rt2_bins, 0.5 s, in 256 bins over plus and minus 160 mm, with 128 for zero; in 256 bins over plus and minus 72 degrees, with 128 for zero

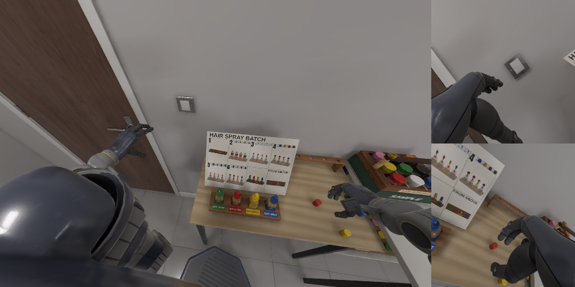R 415 -269 243, 0 0 -100, 99 11 0, 42, tips 15 18 124, 24 75 126, 6 75 125, -10 40 66, -21 39 60. L 365 453 293, 71 1 -71, -71 -1 -71, 96, tips 15 12 123, 21 -106 124, 4 -106 125, -13 -107 122, -28 -104 102. Base. Camera 104 32 732, 62 26 -74, 39 -92 0

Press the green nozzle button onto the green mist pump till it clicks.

0 128 127 118 128 128 128 143 128 128 128 128 128 128 128 128 128 128 128 128 128 128 128 128 128 118 128 128 128 0 128 128 128 128 128 128 128 128 128 128 128 128 128 128 128 128 128 128
